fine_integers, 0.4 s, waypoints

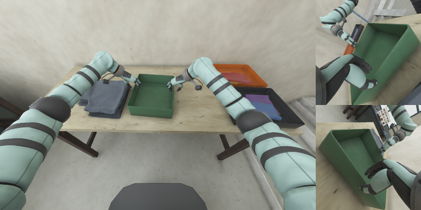R 636 -98 901, 26 -3 -97, 10 99 0, 28, tips 13 19 104, 18 60 105, 4 60 105. L 663 146 900, 26 -2 -97, 10 100 0, 28, tips 13 -19 104, 18 -59 105, 3 -59 105. Base. Head 0 40. Camera 169 0 1321, 64 0 -77, 0 -100 0
63611,-9848,90074,1491,28773,-218,2800,1273,1906,10436,1819,5973,10495,391,5959,10487,66275,14607,89979,1439,28736,-130,2770,1269,-1901,10411,1750,-5926,10497,342,-5936,10495,0,0,0,-2,6976

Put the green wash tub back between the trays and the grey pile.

62238,-11467,97589,6461,29333,-429,2870,1280,1957,10450,1809,5970,10506,392,5966,10484,64338,17554,97538,-3882,29772,242,2764,1274,-1906,10412,1745,-5926,10481,339,-5944,10492,-2,0,0,-2,6970
